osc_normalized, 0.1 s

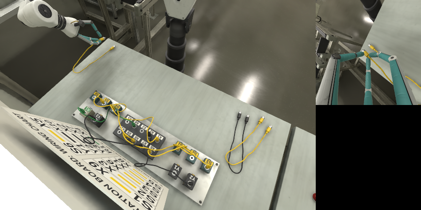R 285 -368 97, -58 17 -79, 78 -14 -61, 14, tips 0 -22 199, 9 4 201, -7 4 200. Base. Camera 772 259 688, -40 -22 -89, -45 89 -2

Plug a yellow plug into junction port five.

[0.072, 0.084, 0.039, -0.015, -0.108, 0.008, 0.99, 0.000, 0.000, 0.000, 0.000, 0.000, 0.000, 0.000, 0.000, 0.000, 0.000, 0.000, 0.000]
